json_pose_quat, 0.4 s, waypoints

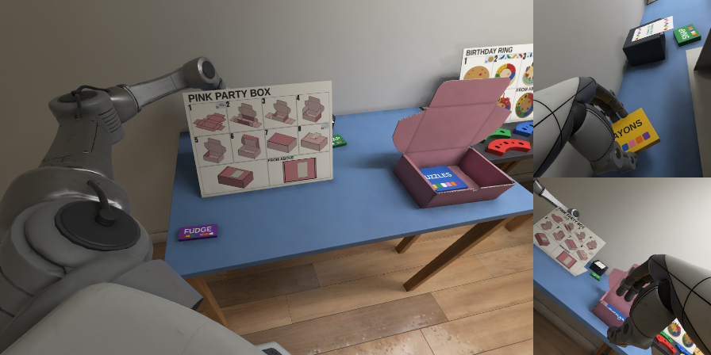R 486 -352 1086, 27 38 -88, 50 73 47, 48, tips 13 19 134, 25 83 135, 7 83 135, -11 84 131. L 681 547 869, -3 -12 -99, -98 20 0, 53, tips 13 -14 134, 24 -83 135, 7 -84 135, -11 -84 131. Base. Head 34 46. Camera 120 46 1341, 57 39 -72, 57 -82 0
{"right": {"position": [0.486, -0.352, 1.086], "rotation": [0.075, 0.290, 0.926, 0.231], "gripper": 0.048, "thumb": [0.013, 0.019, 0.134], "index": [0.025, 0.083, 0.135], "middle": [0.007, 0.083, 0.135], "ring": [-0.011, 0.084, 0.131]}, "left": {"position": [0.681, 0.547, 0.869], "rotation": [0.047, 0.633, -0.772, 0.037], "gripper": 0.053, "thumb": [0.013, -0.014, 0.134], "index": [0.024, -0.083, 0.135], "middle": [0.007, -0.084, 0.135], "ring": [-0.011, -0.084, 0.131]}, "base": [0.000, 0.000, 0.000], "head": [0.602, 0.800]}

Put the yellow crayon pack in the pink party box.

{"right": {"position": [0.487, -0.352, 1.183], "thumb": [0.014, 0.019, 0.134]}, "left": {"position": [0.683, 0.551, 0.979], "rotation": [0.047, 0.633, -0.772, 0.036], "gripper": 0.038, "thumb": [0.013, -0.033, 0.131], "index": [0.024, -0.074, 0.134], "middle": [0.007, -0.078, 0.134], "ring": [-0.011, -0.081, 0.131]}}
